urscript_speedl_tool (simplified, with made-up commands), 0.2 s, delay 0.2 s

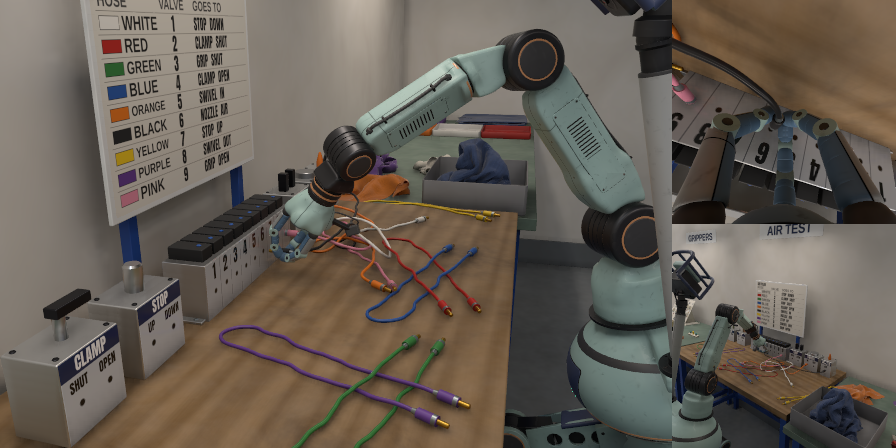R -106 413 1112, -51 83 25, -45 -1 -89, 5, tips 0 -19 147, 5 2 145, -5 5 145. Base. Camera 461, 0 30 95, 100 1 0

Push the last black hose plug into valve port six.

speedl(in_tool([-0.012, 0.005, 0.011, 0.00, 0.00, 0.00]), a=5)
rq_move(228)
set_thumb([0.000, 0.000, 0.000])
set_index([0.000, 0.000, 0.000])
set_middle([0.000, 0.000, 0.000])
set_base([0.000, 0.000, 0.00])
